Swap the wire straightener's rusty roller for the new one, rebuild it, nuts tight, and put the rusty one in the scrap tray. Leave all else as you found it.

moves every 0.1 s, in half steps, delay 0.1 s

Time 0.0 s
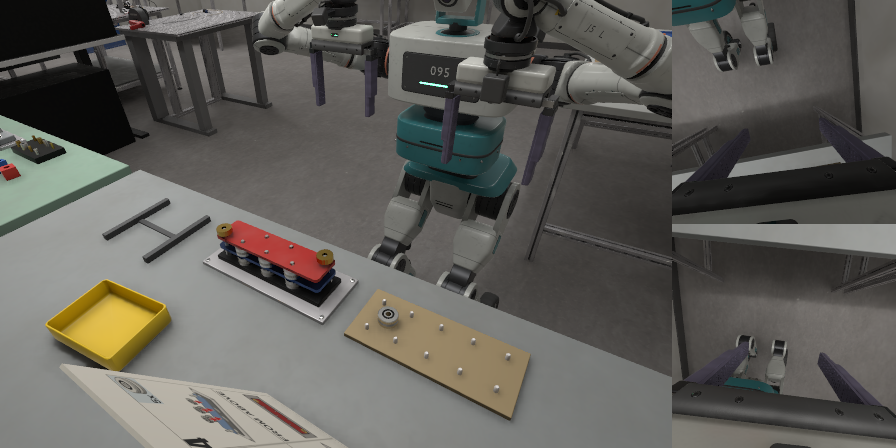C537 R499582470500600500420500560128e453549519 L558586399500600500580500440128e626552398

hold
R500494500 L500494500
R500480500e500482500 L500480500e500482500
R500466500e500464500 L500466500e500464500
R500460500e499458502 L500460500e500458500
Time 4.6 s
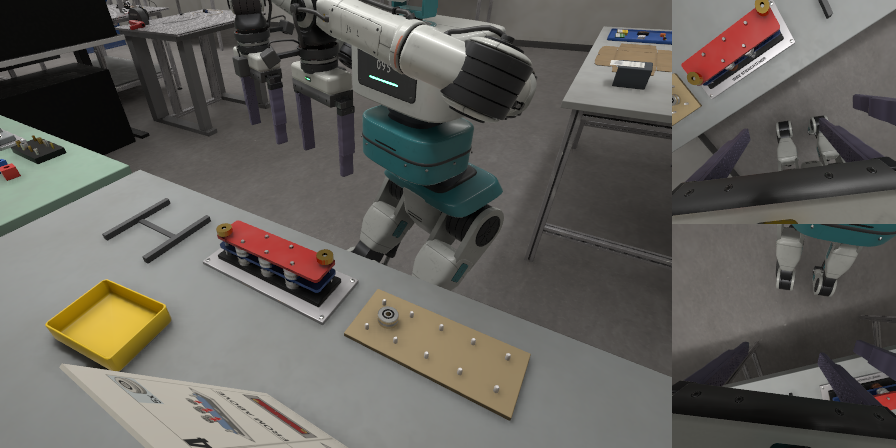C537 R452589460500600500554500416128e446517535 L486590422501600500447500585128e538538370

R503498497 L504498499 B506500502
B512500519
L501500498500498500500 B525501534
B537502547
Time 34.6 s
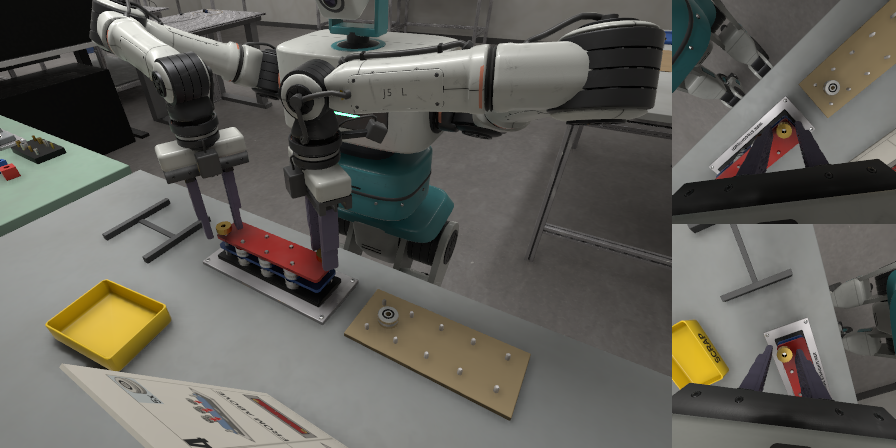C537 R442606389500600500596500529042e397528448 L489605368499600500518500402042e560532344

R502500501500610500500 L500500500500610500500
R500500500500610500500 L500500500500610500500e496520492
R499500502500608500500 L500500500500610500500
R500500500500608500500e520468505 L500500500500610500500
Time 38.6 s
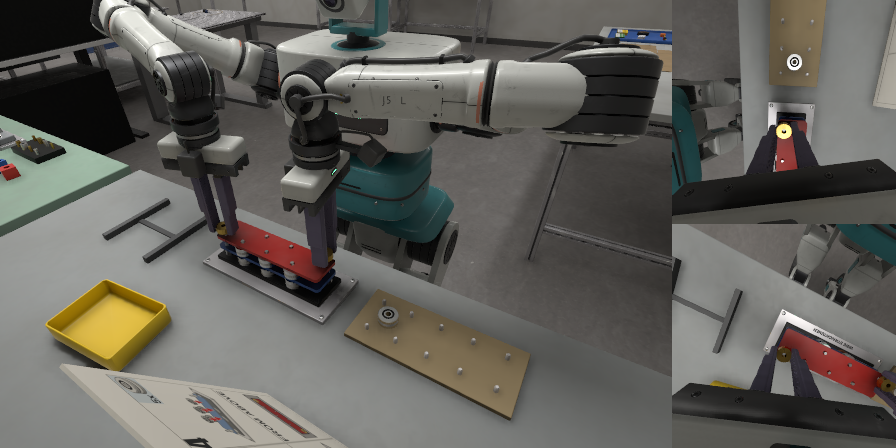C537 R442605389500600500600500493025e398526448 L489605368500600500482500402026e560534343

R501500498500390500500e488522498 L498500499500390500500e502476511
R501500498501390498500 L500500500500390500500
R501500498501390498500 L500500500500390500500e502472513
R501500498500390500500 L498500499500390500500
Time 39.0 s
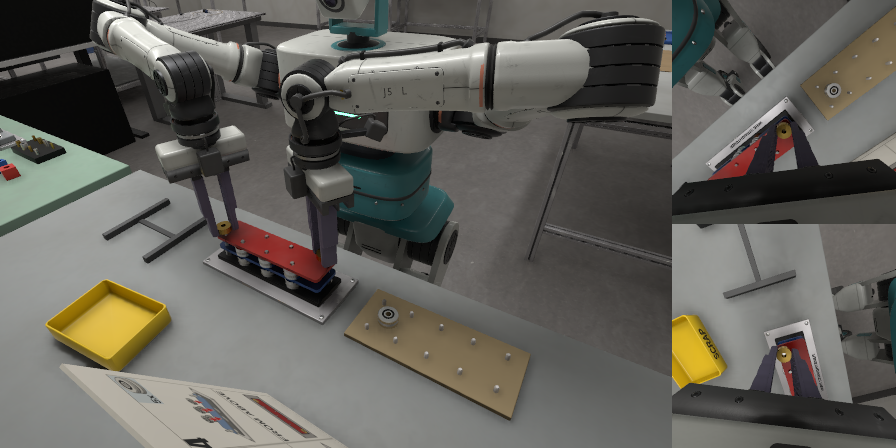C537 R443605389499600500572500569025e395532447 L489605368499600500560500420026e560528346

R500500500500390500500 L498500499500390500500
R500500500500390500500e492518497 L500500500500390500500e498472516
R500500500500390500500 L500500500500390500500
R500500500500390500500 L500500500500390500500e497470520
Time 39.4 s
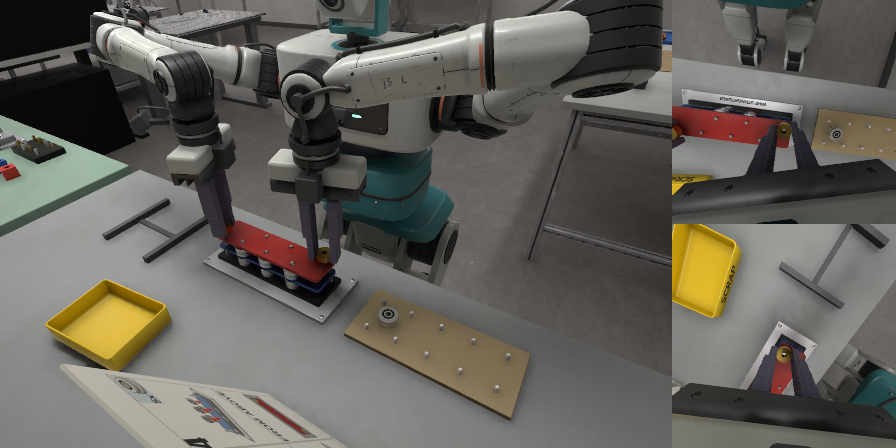C537 R443605389500600500508500600025e394535446 L489605368500600499598500481026e560524348

R500500500500390500500 L500500500500390500500
R498500499500390500500e498516495 L500500500500390500500
R501500498502390501500 L500500500500390500500e494468523
R501500498500390500500 L500500500500390500500
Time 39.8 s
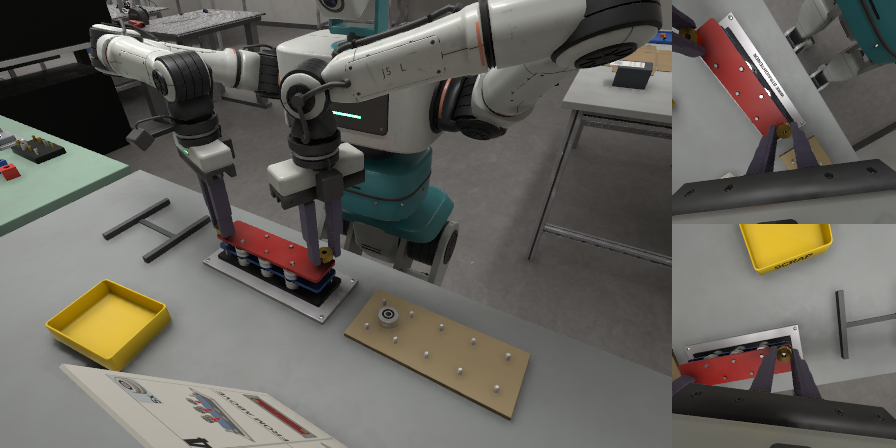C537 R443605389500600500425500566025e393540445 L489605368500600499574500568026e559516354

R501500498500398500500 L500498500500398500500e495468528
R499496497500436500500 L500496500500436500500
R501494498 L500494500
R501494498 L500496500
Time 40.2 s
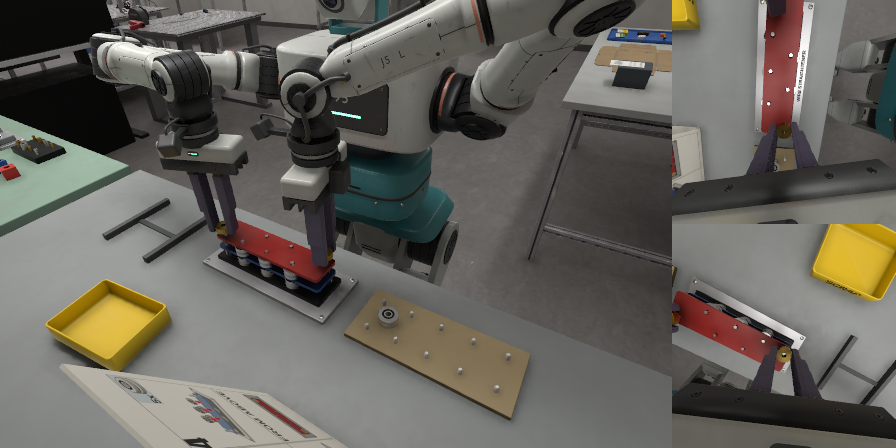C537 R442605389500600501403500522025e392543444 L489605368500600499533501594025e558512358

hold
R500498500498500499500
hold
hold
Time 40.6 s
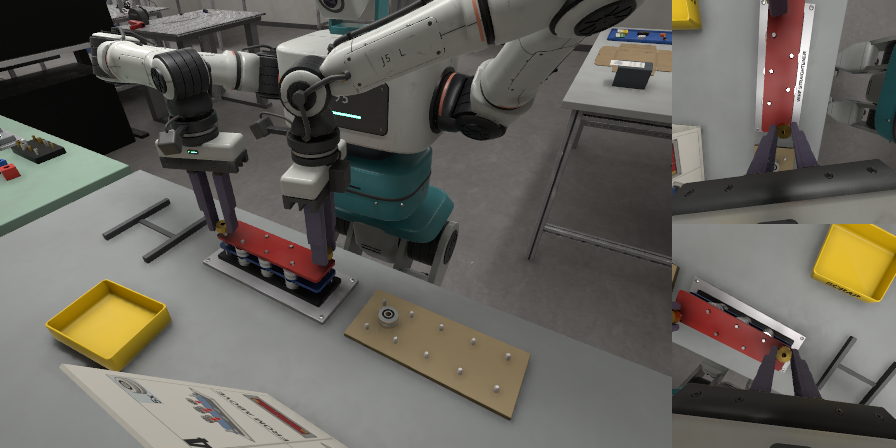C537 R442604389500600500403500522025e392543445 L489604368500600499533501594025e558511358

hold
R504484508500508500500 L504484499500510500500
R512470521500522500500 L513470500500524500500
R526476554500552500500e498470525 L527476501500552500500
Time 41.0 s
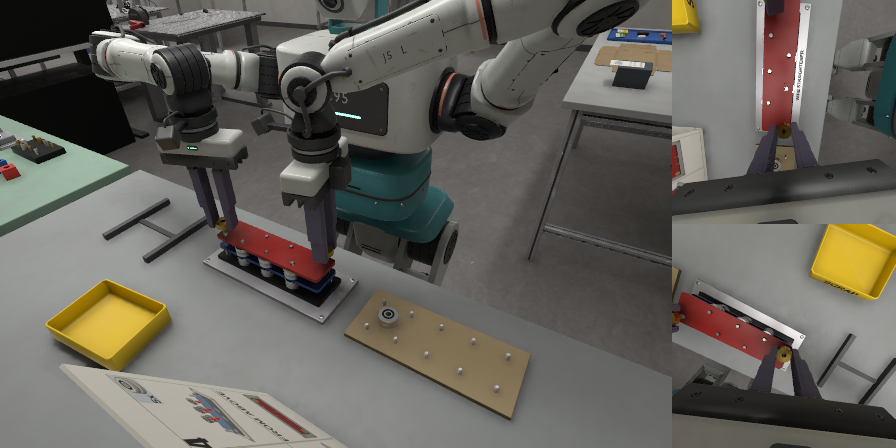C537 R444601391500600500405501530025e392541446 L490601368500600499541501591025e561511358

R539494582500580500500e496466535 L540492501500580500500
R544512592502592501500e496470535 L544498501500592500500
R542530587503586499500e497482527 L546500501501596498500
R529560561503560499500e492504510 L546500501501596498500
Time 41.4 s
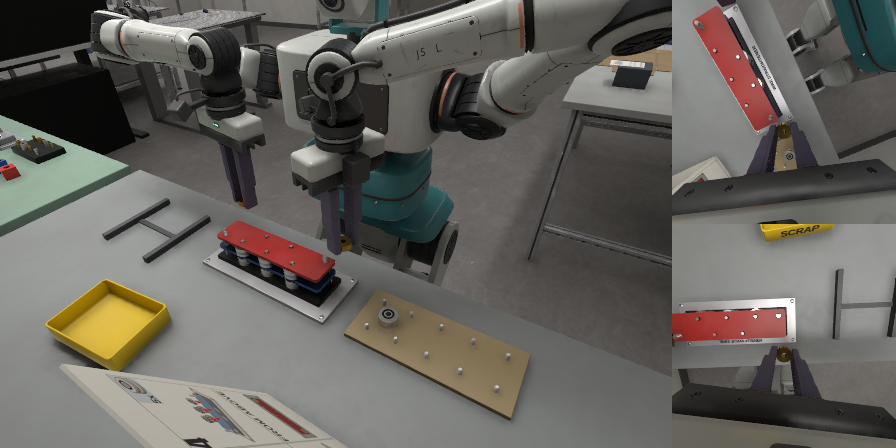C537 R451602407499600499434500575025e391535452 L498600368499600499584501555025e569516355

R516584533503532499500e490526492 L544500503500596500500
R508578513501514498500e492532487 L544500501500596500500
R502556505e495526490 L546502501501596498500
R500536500e498516493 L547502504501596498500
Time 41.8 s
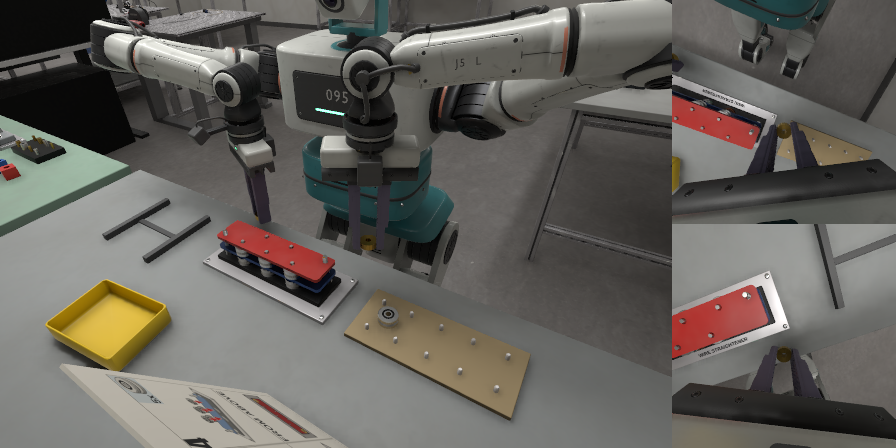C537 R454619414500600500453500588025e390540451 L509600369499600500597501476025e582526351

R500524500 L545508503500596500500
R500512500 L546520501500596500500e545538499
L544536501499592497500e540536499
L532560500498566499500e525540496
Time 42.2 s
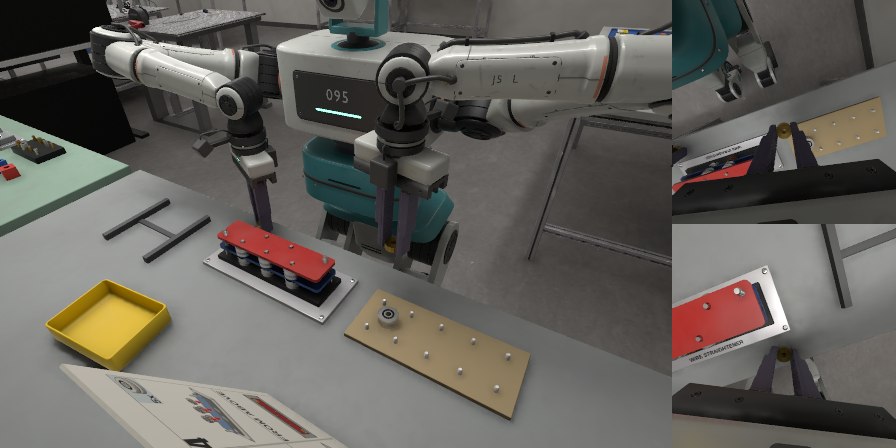C537 R454622414500600499453500588025e390541450 L518603369499600500564501423025e590533351

L516578502500536500500e510540489
L506568500500516500500e498528489
R500500500 L502548501
L500532500
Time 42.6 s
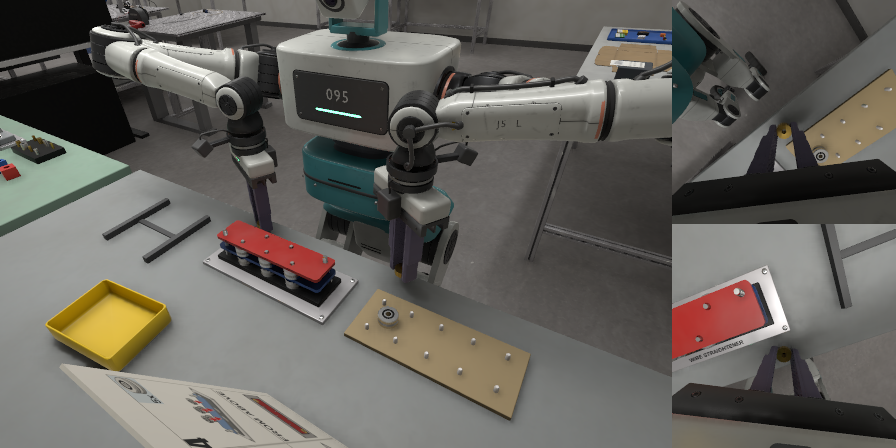C537 R454622414500600499453500588025e390541450 L521618369500600500543500410025e593540349

L500522500
L500512500
hold
hold
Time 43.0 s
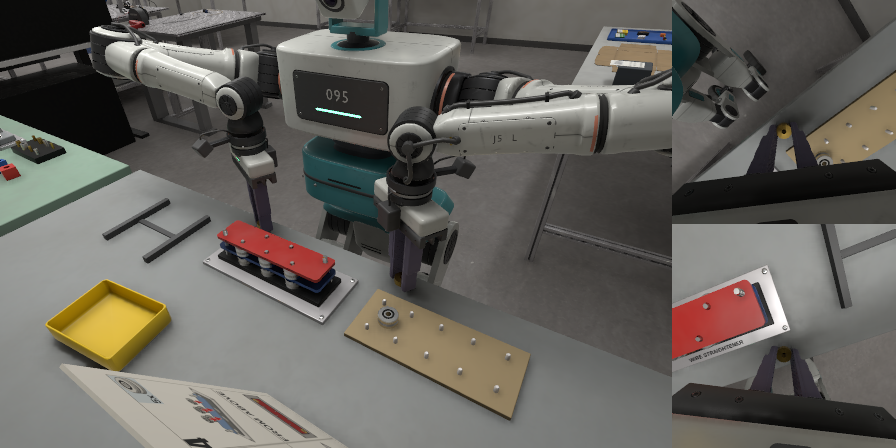C537 R454622414500600499453500588025e390541450 L521622369499600500543500410025e593543348

hold
R500500500500500500521 L500498500500500500521
hold
L500500500
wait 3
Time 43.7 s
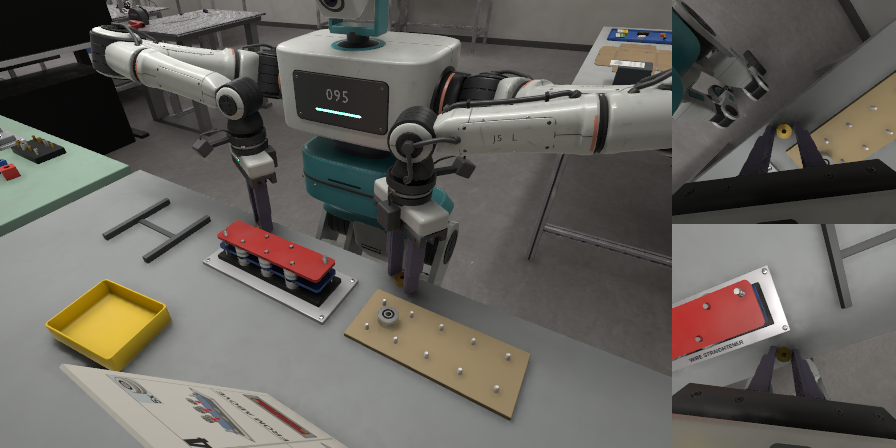C537 R454622414500600499453500588046e390541450 L521622369499600500543500410046e593542348

hold
hold
R500488500 L500490500
R500468500 L500470500
R501440498500502500526 L501450496500514500524
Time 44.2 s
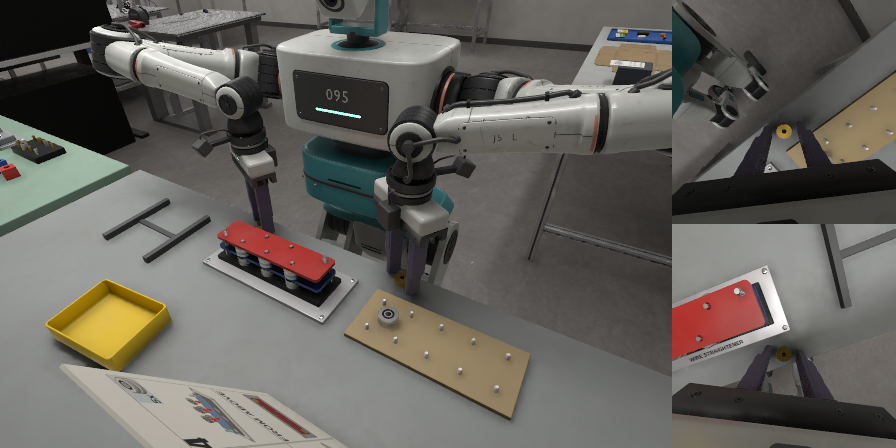C537 R454621414500600499453500588046e390541450 L521621369499600500543500410046e593542348

R502414494500504500500 L502434488500540500500
R509412475502520501500 L505438480500566500500
R517430445503548499500e535452472 L504456476500586500500e510496508
R527456418501572498500e549454451 L505474474501596498500e507502505
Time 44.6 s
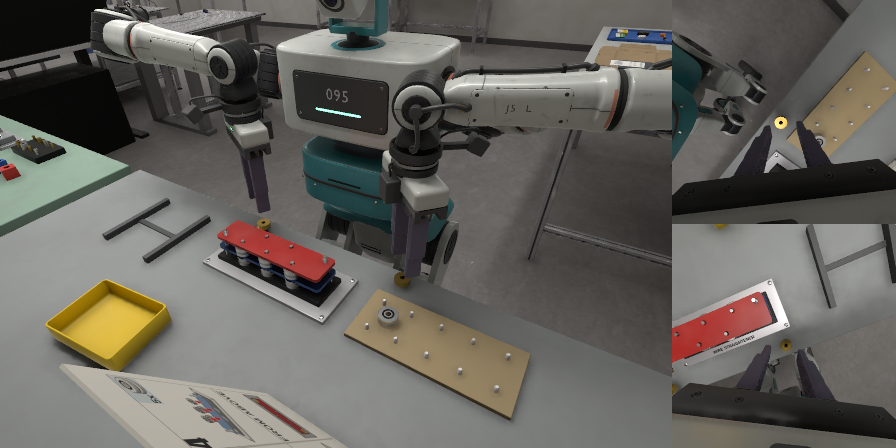C537 R456603410500600500463500593069e394531450 L522607367499600500508500400054e596540351

R531480405500584500500e556466437 L505482472500598500500e506508500
R533496399500588500500e560476432 L505486472500598500500e508512501
R531502399497588501500e563480435 L505488472500598500500e506510500
R525508416497574501500e554488449 L505488472500598500500e504512499
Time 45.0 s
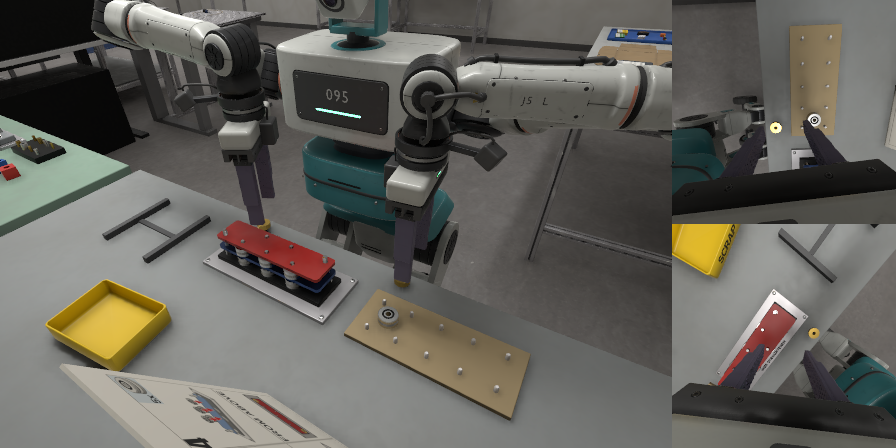C537 R462599389500600501525499597072e407525436 L523604361500600501439500421070e598542351

R518516443498550499500 L505488472497598501500e504510499
R509518469498526499500 L505488474497598501500e504510499
L505488474500598500500e503508499
R501504498497502501500 L505488472500598500500e503508499
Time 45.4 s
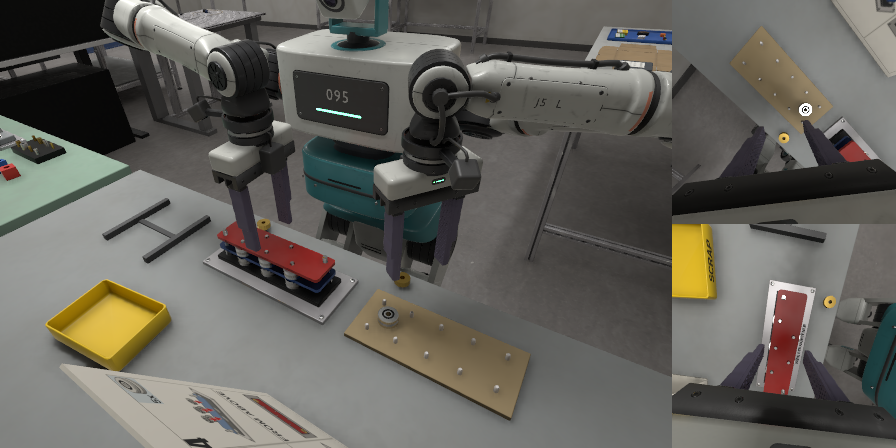C537 R466602378500600501555499583072e413525430 L524601355500600501402500483070e598544351

R500500500 L505488472500596500500e503506499
L504488476499582502500
L503492484499558502500
L503496492498534499500
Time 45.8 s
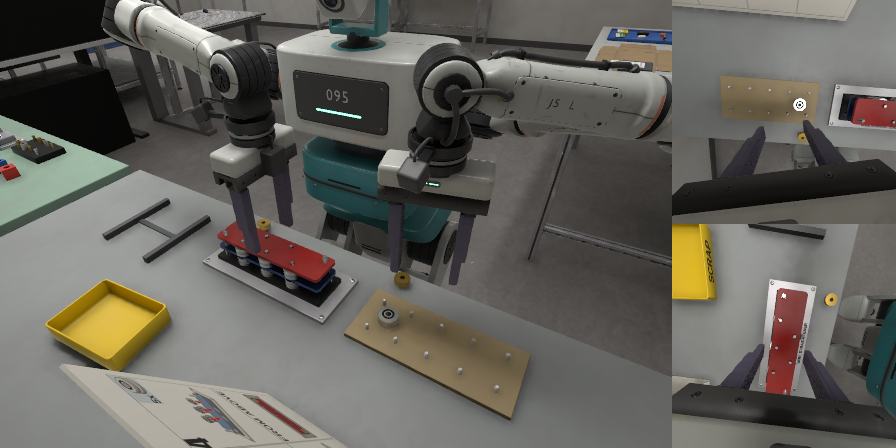C537 R466602378499600500555500583072e413524430 L525598349500600501411499546070e599546351

L501498496498516499500
L498500499500504500500
hold
L500500500
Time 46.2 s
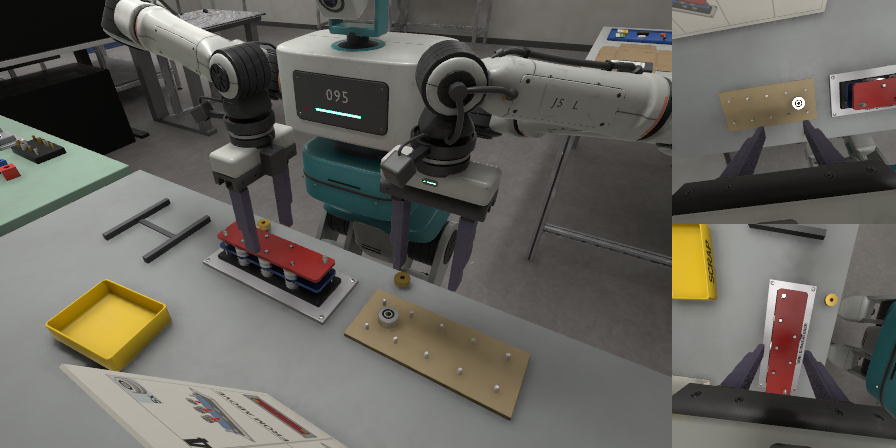C537 R466602378499600500555500583072e413524430 L525598349500600500417500555070e599546350

hold
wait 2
R500516500
R499534502
R499536502
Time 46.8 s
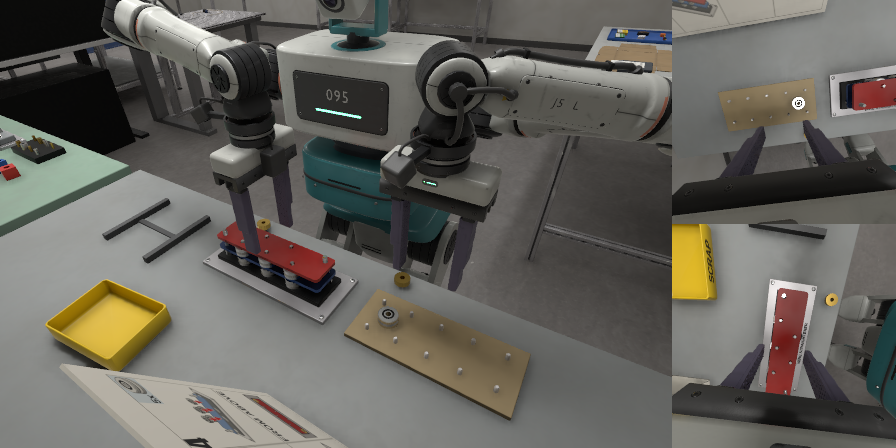C537 R466603378499600500555501583072e413525430 L525598349500600500417500555070e599546350

R500528500
R502516501
hold
hold
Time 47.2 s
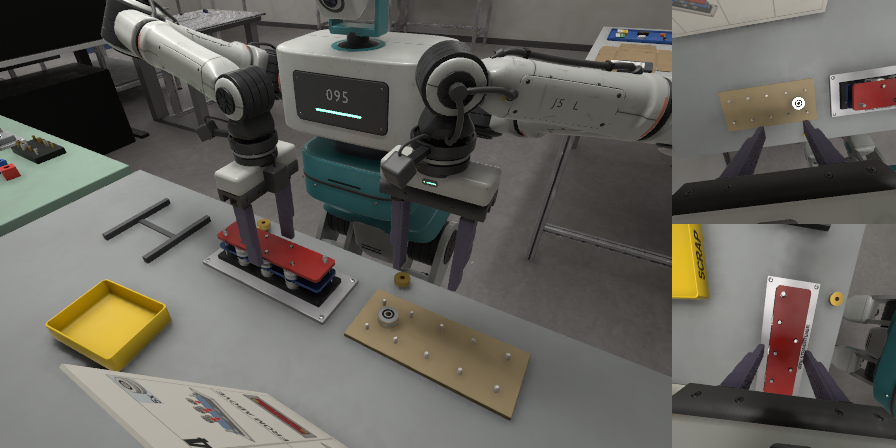C537 R466609379499600500555500583072e412527429 L525598349500600500417500555070e599546350

R500500500501500498460
R500500500501500498460
R500500500500500500460
R500500500500500500460
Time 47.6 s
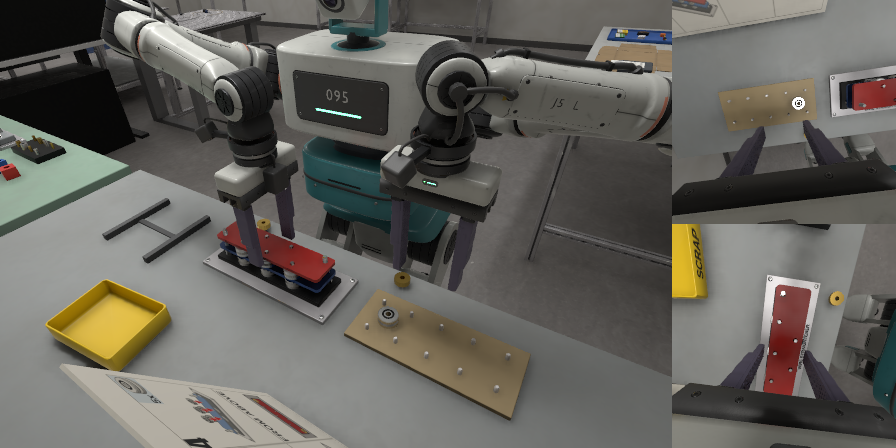C537 R466609379500600500555500583058e412528429 L525598349500600500416500555070e599546350

R500500500500500500490
R500500500500500500490
R500498500500500500490
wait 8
R500482500
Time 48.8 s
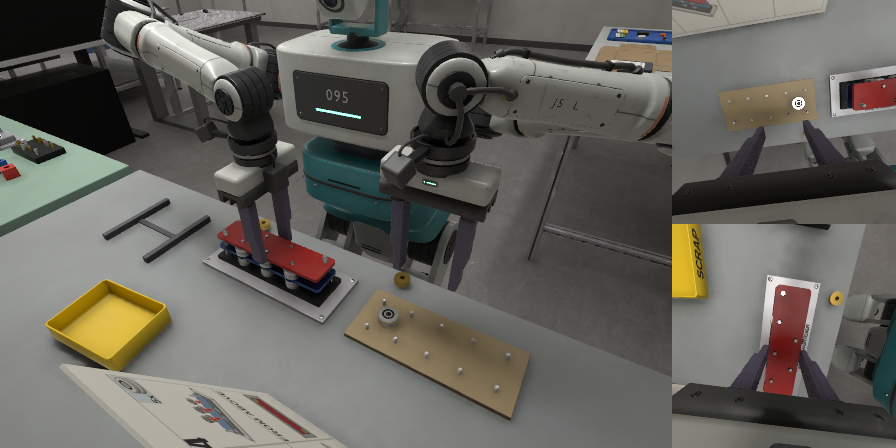C537 R466609379500600500555500583056e412528429 L525598349500600500417500555070e599546350

R495466502 L497500501500500500466
R476460508 L480502508
R451464519 L458502517
R424476529 L431504527
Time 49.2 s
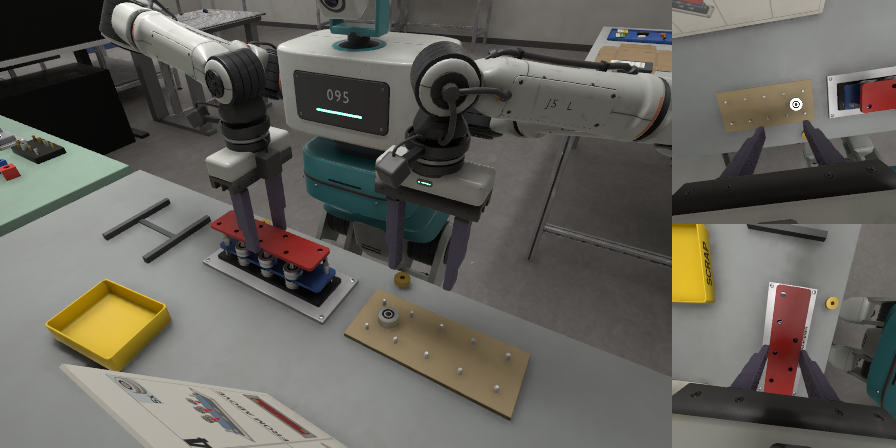C537 R460602381500600500555500583056e408526434 L521598350500600500416500555049e594544348

R408492533 L412506533e414468474
R401500535 L403506536e402468476
R400500537 L401504535e398472483
R401498535e457514574 L402506538e398478490
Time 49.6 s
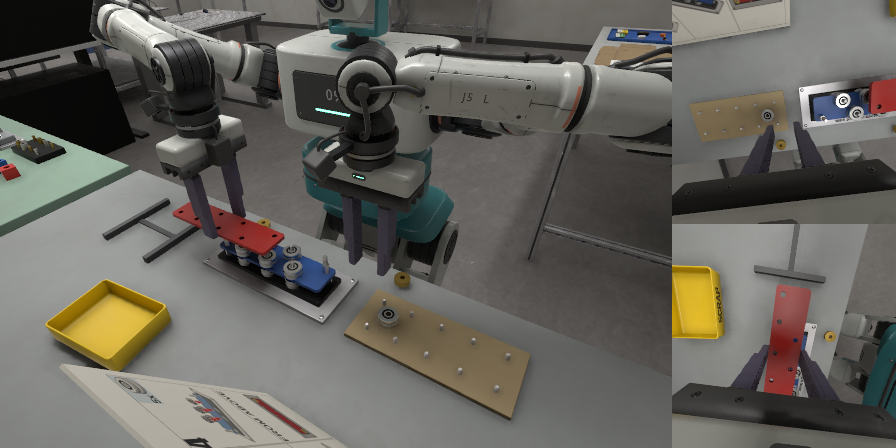C537 R440601388501600500555500583056e396529449 L501599358501600500417501555036e573538343

R401498535e462516572 L402506538e398482496
R401498535e467520571 L403506536e399486503
R400500537e472522569 L410508534e406492507
R401498535 L436516524e434502507
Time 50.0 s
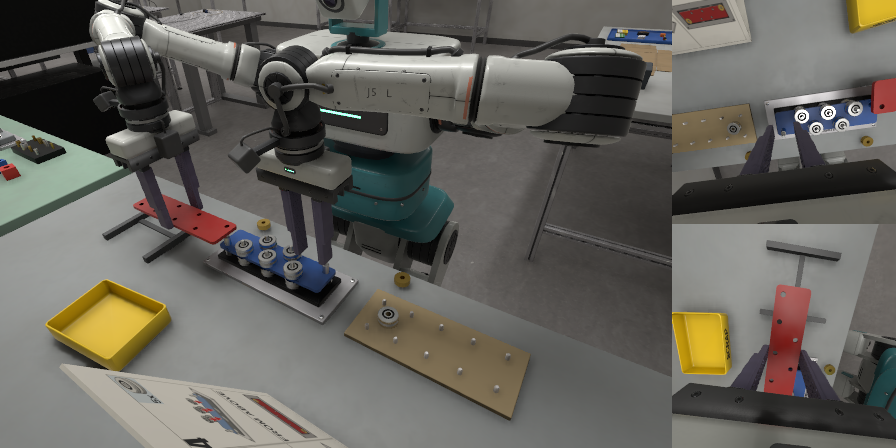C537 R420601395501600500555500583056e390532461 L482601365501600500416501555036e556535343

R403500536 L464522513e465506503
R403506534 L486518504
R408516533
R429548526
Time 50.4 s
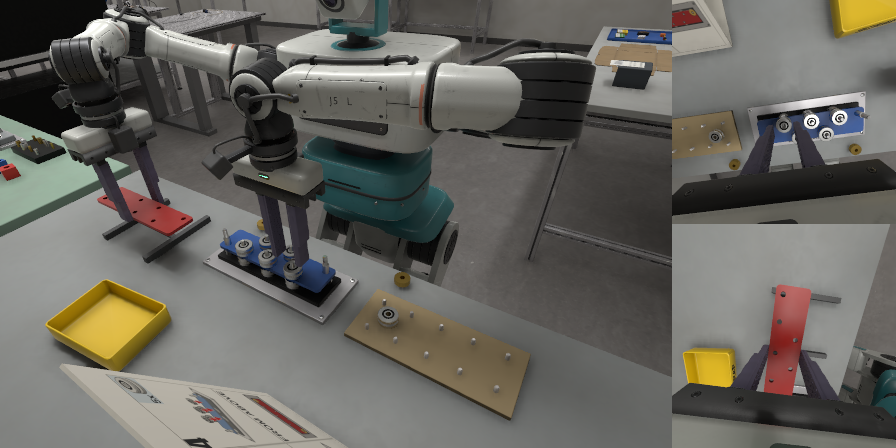C537 R399602403501600500555500583056e385538475 L475604367501600500416500555036e546536344

R456572516
R481568506
R496550501
R502532501
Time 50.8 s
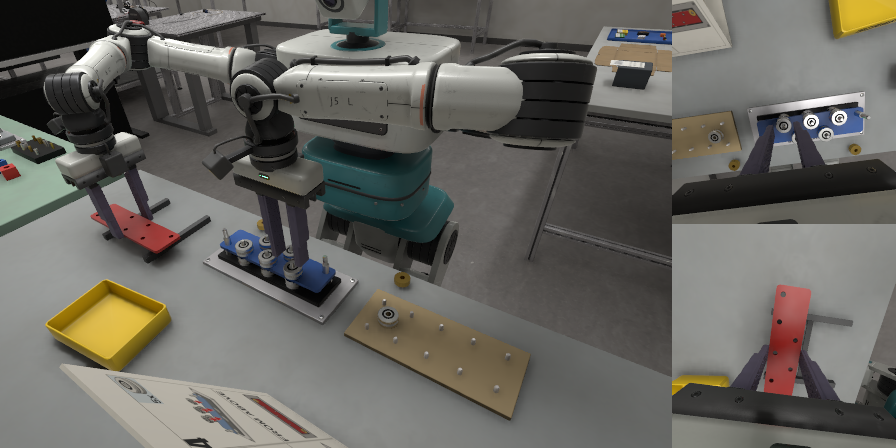C537 R391615406500600501555499583056e383545480 L475604367500600500416500555036e546536344

R502522501e500500500
R500512500
R501502498
hold
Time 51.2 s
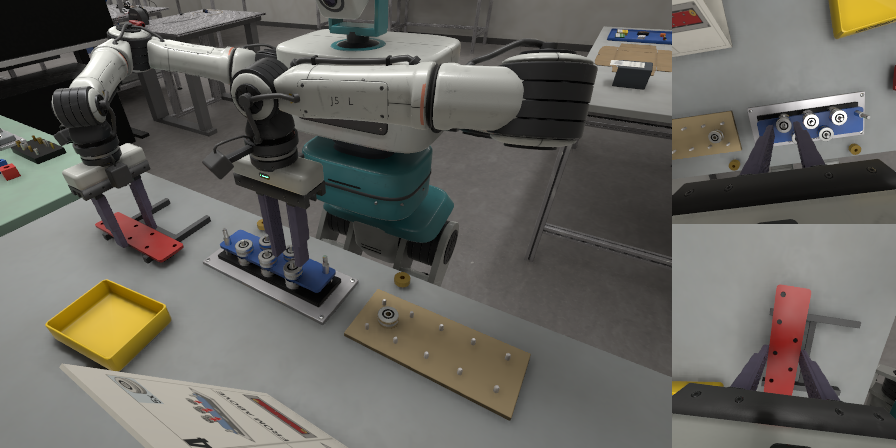C537 R391620406500600500555500583056e382546480 L475604367500600500417500555036e546536344

hold
L502518501
L502538501
L500542500
L500532500
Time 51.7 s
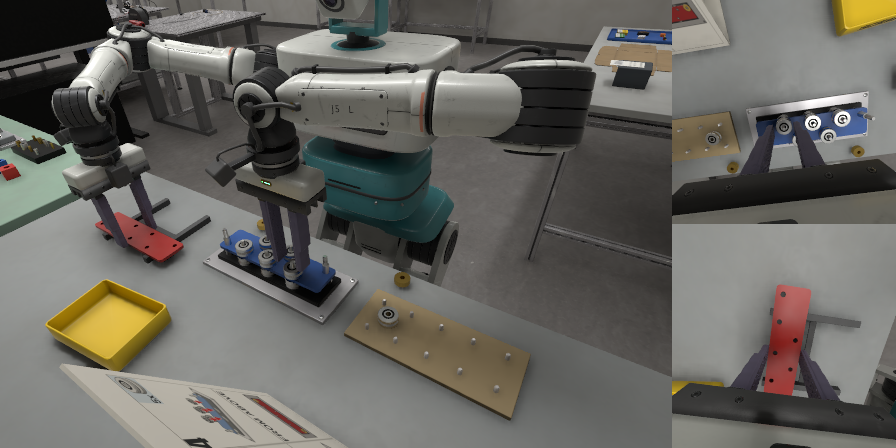C537 R391620406500600500555500583056e382546480 L475609368500600501417500555036e546539343

L500518500
hold
hold
R500500500500500500516 L500500500500500500464
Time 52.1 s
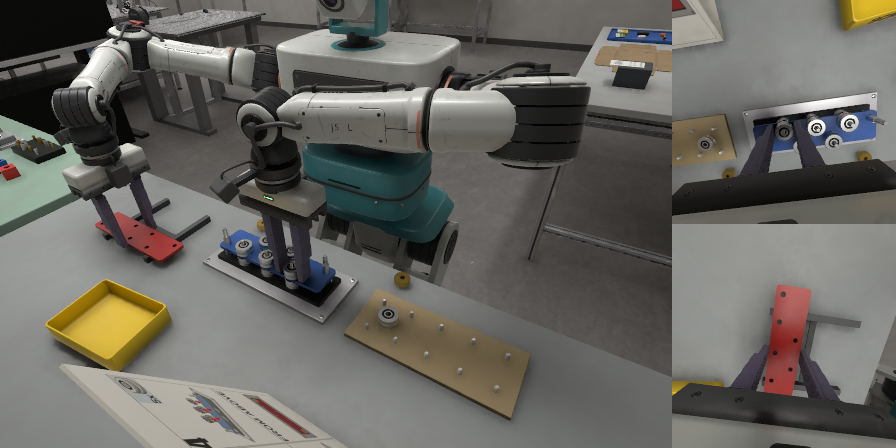C537 R391620406500600500555500583056e382546480 L475613367500600500417500555036e546540343

hold
hold
hold
hold
hold
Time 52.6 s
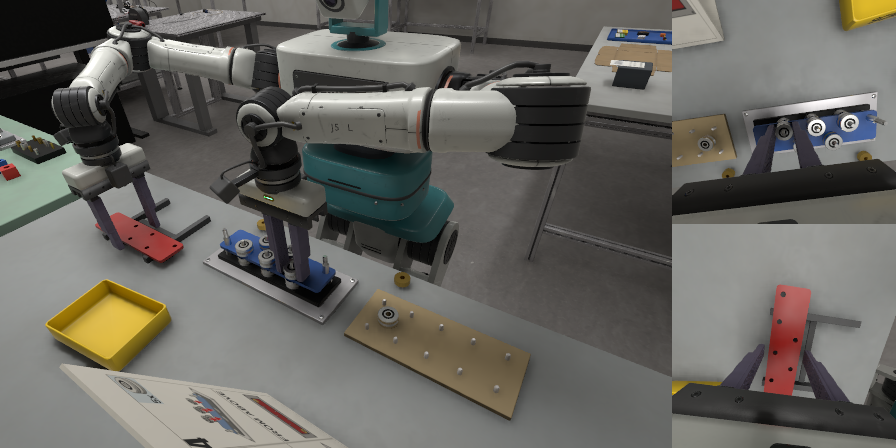C537 R391620406500600500555500583072e382546480 L475613367500600500417500555031e546540343

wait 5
R499502502
hold
hold
hold
R500482500 L500476500
R500460500 L503454497
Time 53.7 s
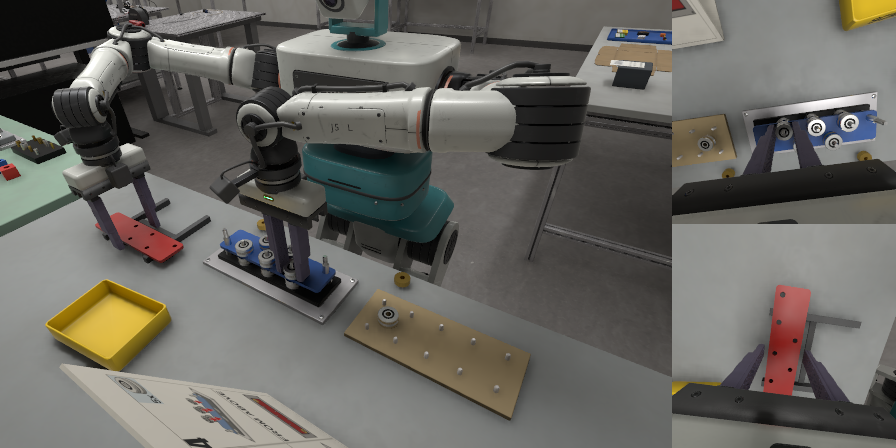C537 R391620406500600500555500583072e383546480 L475612367501600501417500555031e546539343

R503436499 L523448483e530476504
R502424501 L549456464e558482499
R501432498 L571474449e579498494
R501454498 L583490440e591510494
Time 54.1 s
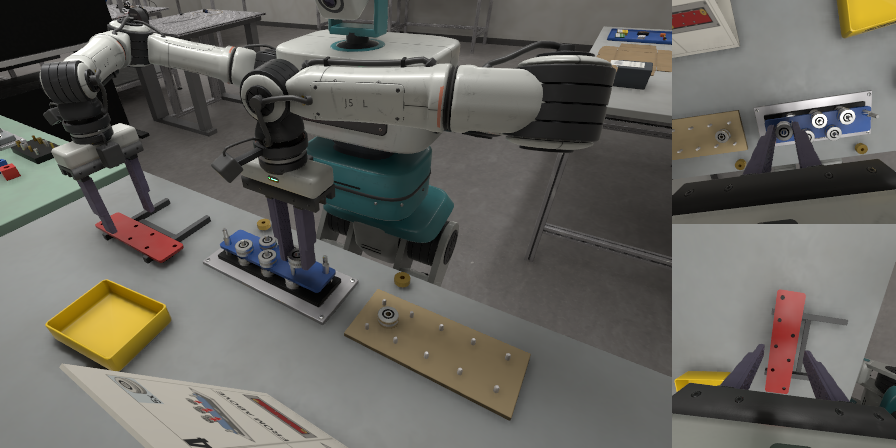C537 R391608406500600500555500583072e383542481 L480603364500600500416500555031e552536343

R500480500 L588500436e596520498
R500494500 L588500436e594522503
L588500436e588522510
L588500436e584524515
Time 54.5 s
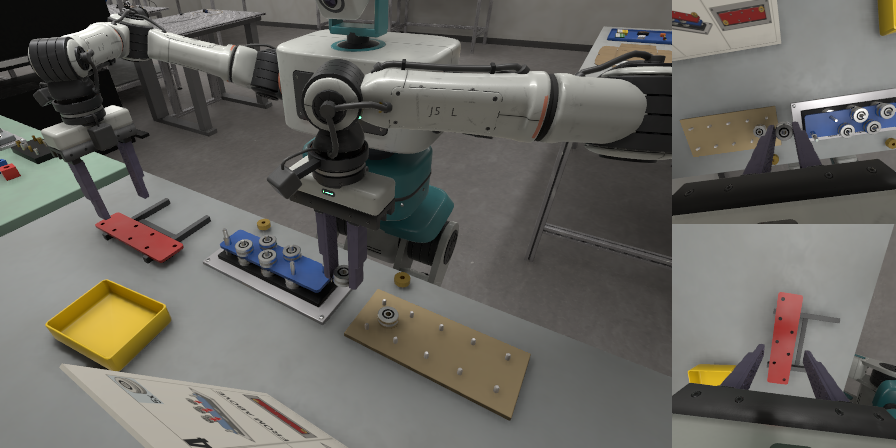C537 R391601406500600500555500583072e384540480 L499602350500600501417499555031e574540343

L586502435e580524520
L584508436e571526521
L569534448e557530518
L549562464
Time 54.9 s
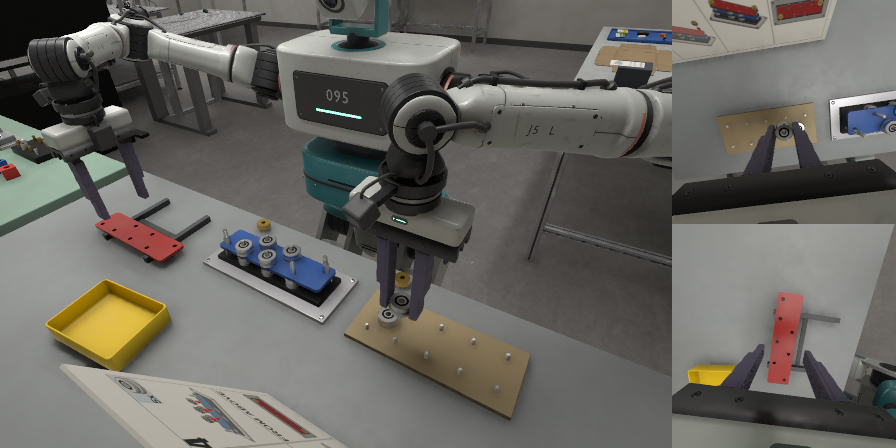C537 R391601406500600500555500583072e384540480 L518602336500600501417499555031e591546347

L526566481
L506552494
L500534500
L499524502
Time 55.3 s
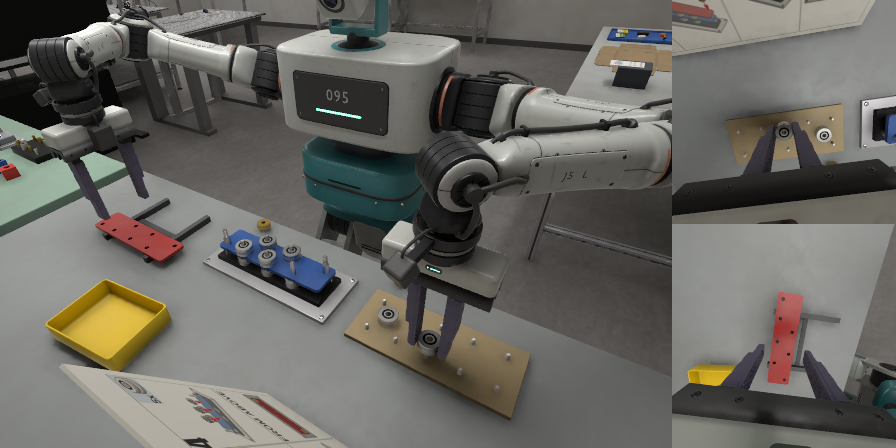C537 R391601406500600500555500583072e384540480 L524616331501600501417500555031e597552348

L500520500
L500518500
L500510500
hold
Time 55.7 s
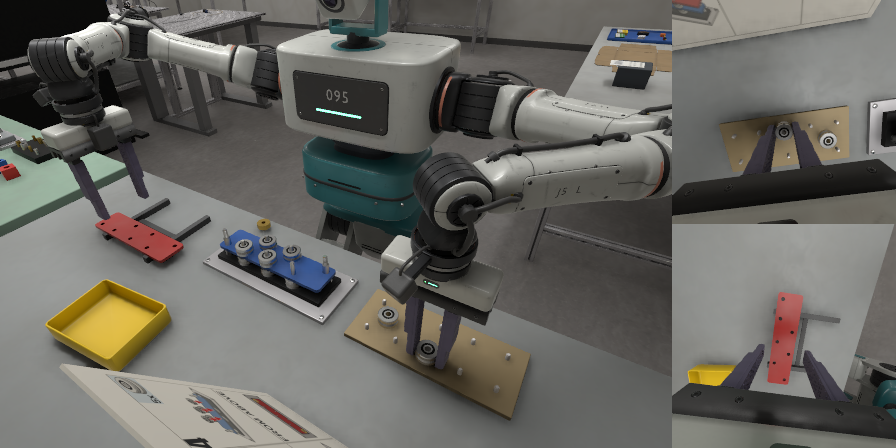C537 R391601406500600500555500583072e384540480 L524620331501600501417500555031e597553348

hold
L500500500500500500514
L500500500500500500505
hold
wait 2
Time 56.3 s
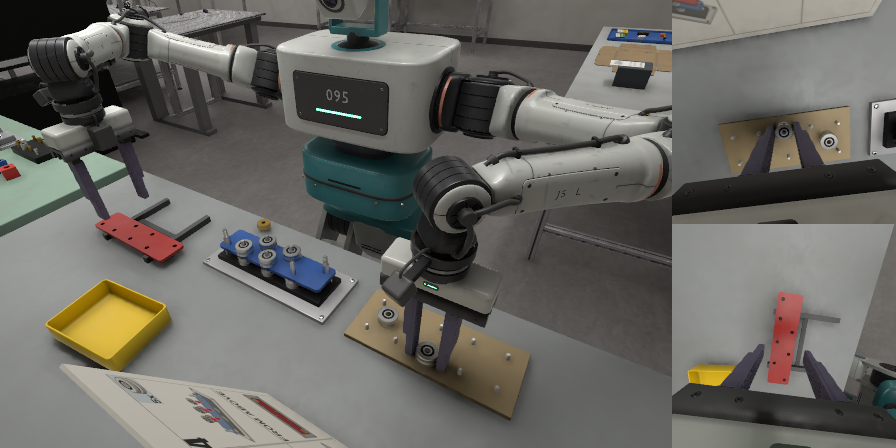C537 R391601406500600500555500583072e384540480 L524620331501600501417500555044e597553348

hold
L500496500
L500480500
L497460501
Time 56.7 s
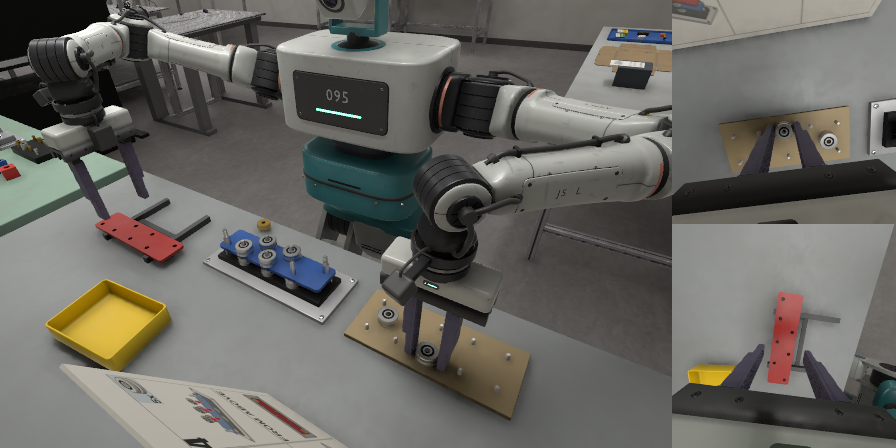C537 R391601406500600500555500583072e384540480 L524620331501600501417500555036e597553348

L492436506e492476499
L484424516e484464498
L462436535
L443460554
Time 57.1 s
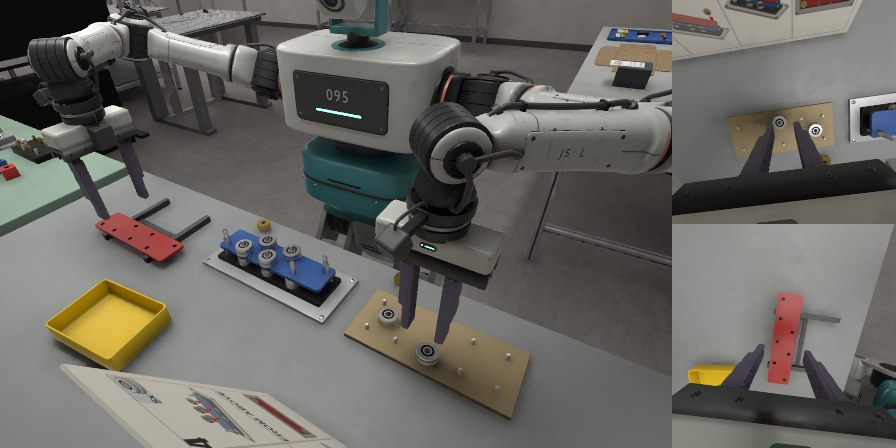C537 R391601406500600500555500583072e384540480 L520605335500600500416500555036e593547347

L431482563
L428496566
L427500568e429474486
L427500568e423472490
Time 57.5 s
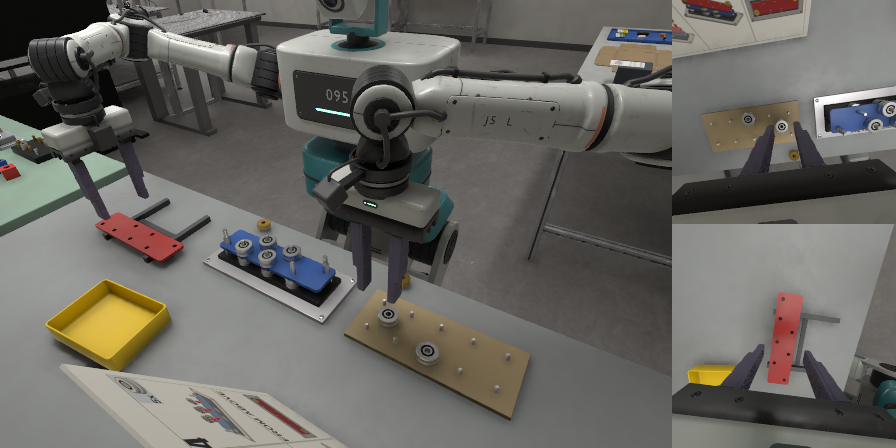C537 R391601406500600500555500583072e384540480 L507602347501600500416501555036e583543344

L427500568e422478492
L427500568e418478497
L426500567e415480502
L427500568e413482508
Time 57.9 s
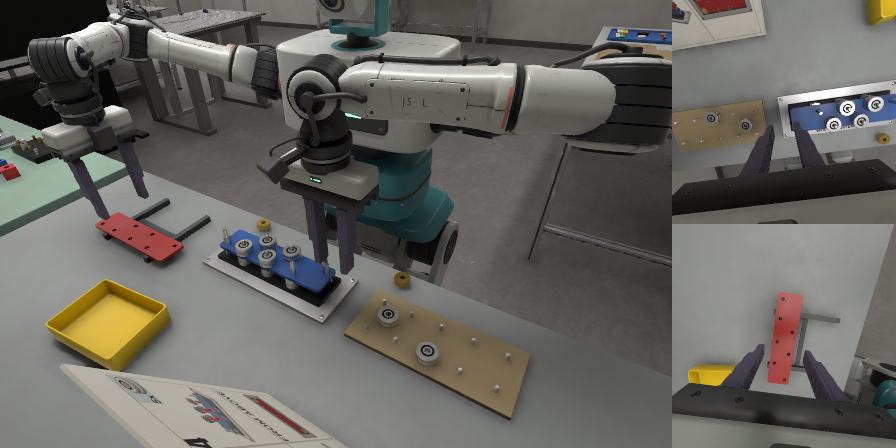C537 R391601406500600500555500583072e384540480 L491602362501600500416501555036e565537342

L428500566e415484513
L435500560e422486517
L453508543
L472514526
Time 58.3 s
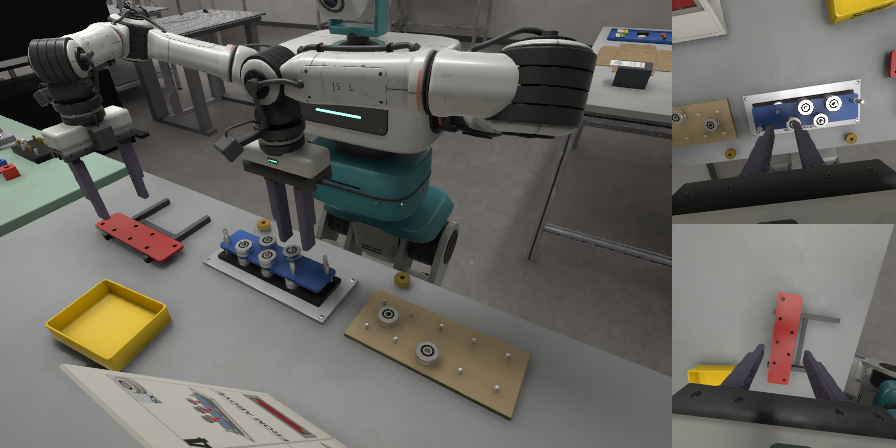C537 R391602406500600500555500583072e384540480 L475603377501600500417501555036e543533346

L488510511
hold
hold
L488500498
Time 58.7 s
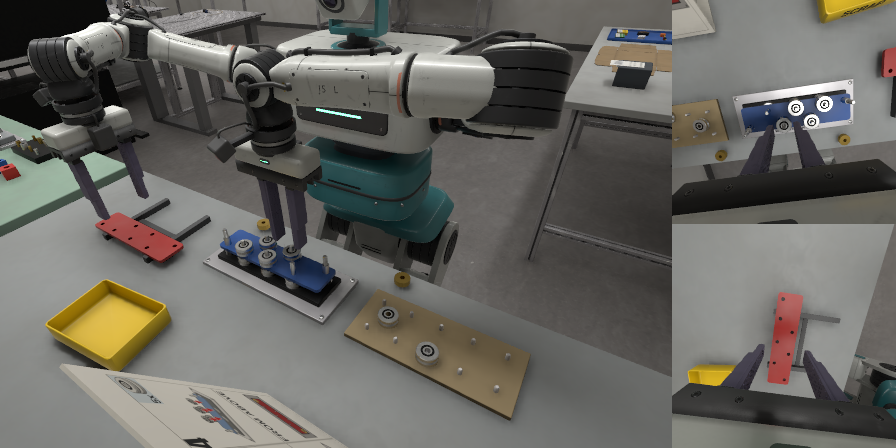C537 R391601406500600500555500583072e384540480 L474604378501600500416500555036e541534346

L474502495
L460502494
L451500494
L460500494
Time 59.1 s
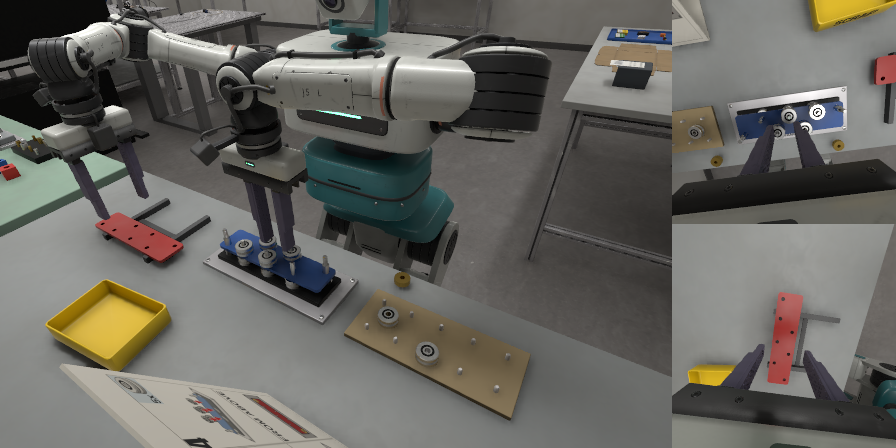C537 R391601406500600500555500583072e384540480 L466604377501600501417500555036e535535348

L472500495
L486500497
hold
hold
